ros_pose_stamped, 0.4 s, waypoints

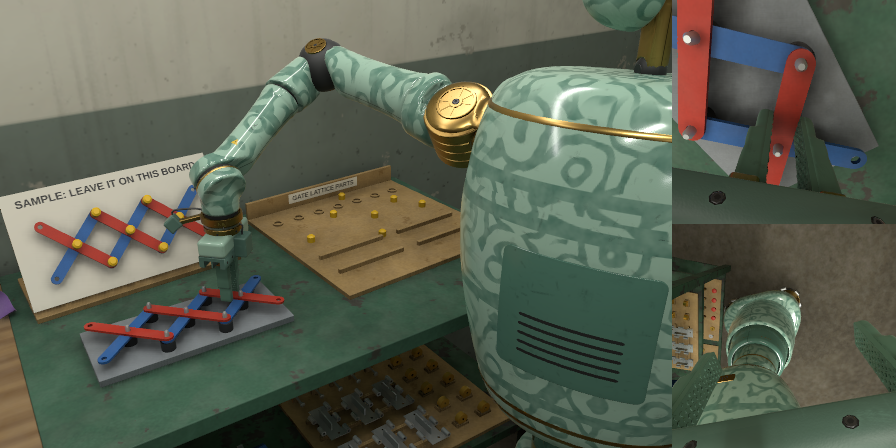R 344 -201 332, 0 0 -100, 0 -100 0, 110. L -116 585 46, 0 0 -100, 94 35 0, 19. Base. Camera -804 -140 628, 74 53 -42, 57 -82 -3
right_pose: {position: {x: 0.3438, y: -0.2010, z: 0.3318}, orientation: {x: 1.000, y: 0.000, z: -0.001, w: 0.000}}
right_gripper: {position: 0.1100}
left_pose: {position: {x: -0.1165, y: 0.5850, z: 0.0458}, orientation: {x: -0.569, y: -0.822, z: 0.000, w: 0.001}}
left_gripper: {position: 0.0193}
base: {forward: 0.0000, left: 0.0000, turn_left: 0.000}

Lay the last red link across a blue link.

right_pose: {position: {x: 0.3442, y: -0.2005, z: 0.3312}, orientation: {x: 1.000, y: 0.000, z: -0.001, w: 0.000}}
left_pose: {position: {x: -0.1162, y: 0.5851, z: 0.0454}, orientation: {x: -0.570, y: -0.822, z: 0.000, w: 0.001}}
left_gripper: {position: 0.0343}
